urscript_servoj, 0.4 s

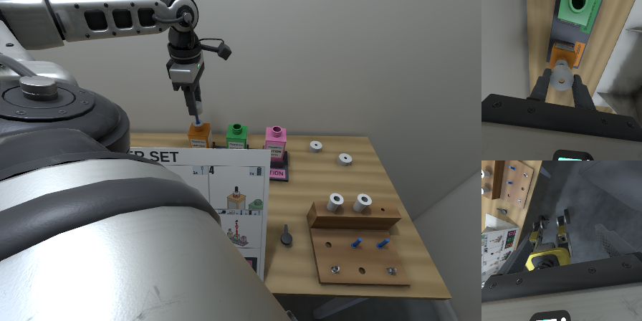R joints 123 51 -81 126 -52 104 -98, 276 -170 404, 0 0 -100, 0 -100 0, 110. L joints 69 102 -75 106 -87 84 140, 297 515 201, -1 0 -100, -70 -72 1, 37. Torso joints 484. Base. Head 52 49. Camera 89 61 535, 41 52 -75, 78 -62 0
servoj([2.1429, 0.8860, -1.4148, 2.1947, -0.9123, 1.8173, -1.7175]) # right
rq_move(0) # right
servoj([1.2069, 1.7826, -1.3020, 1.8486, -1.5178, 1.4715, 2.4445]) # left
rq_move(169) # left
set_torso([0.484])
set_base([0.000, 0.000, 0.0000])
set_head([0.8996, 0.8497])

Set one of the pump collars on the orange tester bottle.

servoj([1.2020, 1.7845, -1.3092, 1.8505, -1.5206, 1.4590, 2.4437]) # left
rq_move(192) # left
set_head([0.8976, 0.8488])
